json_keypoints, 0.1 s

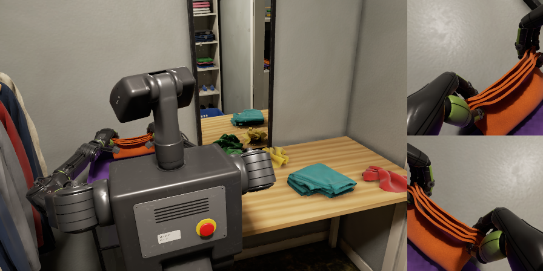R 760 -23 1009, 71 20 -67, 64 19 74, 11, tips 16 33 125, 21 60 126, 3 58 125, -12 52 121, -27 54 109. L 773 141 1007, 68 -30 -67, -61 27 -74, 11, tips 16 -33 125, 21 -60 126, 4 -57 126, -13 -52 122, -27 -54 109. Base. Camera -608 88 1580, 89 -24 -40, -28 -96 -6
{"right": {"points": [674.5, -47.5, 1089.9, 750.3, -25.7, 998.1, 770.0, -20.0, 1020.8], "thumb": [15.9, 33.4, 124.9], "index": [21.5, 59.6, 126.1], "middle": [3.5, 58.3, 125.4], "ring": [-12.1, 51.9, 121.3], "little": [-27.1, 54.2, 109.1]}, "left": {"points": [691.2, 177.6, 1087.4, 763.1, 145.2, 995.7, 782.0, 136.8, 1018.7], "thumb": [16.3, -32.6, 125.0], "index": [20.9, -59.8, 125.7], "middle": [3.9, -57.3, 125.9], "ring": [-12.7, -51.8, 122.1], "little": [-27.1, -53.7, 109.3]}, "base": [0.0, 0.0, 0.000]}

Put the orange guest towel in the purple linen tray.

{"right": {"points": [680.9, -48.0, 1077.5, 760.0, -25.4, 989.5, 772.9, -21.6, 1004.4], "thumb": [15.2, 36.9, 124.0], "index": [21.3, 56.4, 125.2], "middle": [3.6, 56.9, 124.7], "ring": [-12.1, 52.4, 121.1]}, "left": {"points": [697.4, 177.3, 1077.5, 772.1, 143.9, 989.2, 784.5, 138.4, 1004.0], "thumb": [15.1, -36.6, 124.0], "index": [20.8, -57.1, 124.9], "middle": [4.3, -55.8, 124.7], "ring": [-12.5, -51.7, 121.6], "little": [-27.2, -53.6, 109.3]}, "base": [0.1, 0.0, 0.000]}
